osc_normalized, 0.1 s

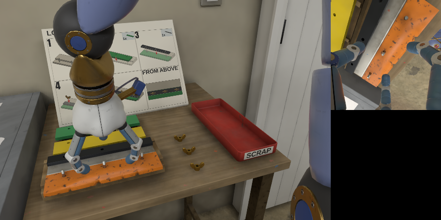R 446 53 86, 25 -8 -97, -92 28 -26, 79, tips 0 -48 147, 41 24 147, -41 24 147. Base. Camera 57 170 381, 74 -49 -46, -57 -82 -2

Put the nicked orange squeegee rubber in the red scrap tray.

[0.005, -0.002, -0.043, 0.000, 0.000, 0.000, -0.11, 0.000, 0.000, 0.000, 0.000, 0.000, 0.000, 0.000, 0.000, 0.000, 0.000, 0.000, 0.000]
